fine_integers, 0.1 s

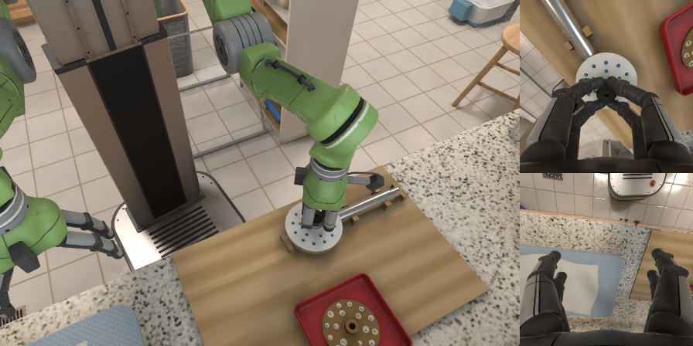R 441 -254 1043, 0 0 -100, 0 100 0, 126, tips 18 -74 147, 18 74 147, -18 74 147, -18 -74 147. L 528 144 932, -1 0 -100, 75 -66 0, 1, tips 20 7 145, 18 -10 145, -18 -7 145, -18 8 145. Camera 759 -141 1531, -50 34 -80, 56 83 1
44118,-25391,104268,0,-31393,2,12610,1842,-7385,14667,1842,7367,14672,-1842,7367,14672,-1842,-7367,14672,52802,14429,93188,-28592,-12963,105,79,1977,715,14527,1842,-964,14526,-1842,-696,14536,-1842,818,14529

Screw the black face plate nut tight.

44094,-25415,104278,0,-31406,5,12610,1842,-7381,14668,1842,7362,14675,-1842,7362,14675,-1842,-7362,14675,52789,14376,93217,-28083,-14085,-69,2718,1777,2315,14627,1842,-2264,14626,-1842,-2296,14636,-1842,2319,14629
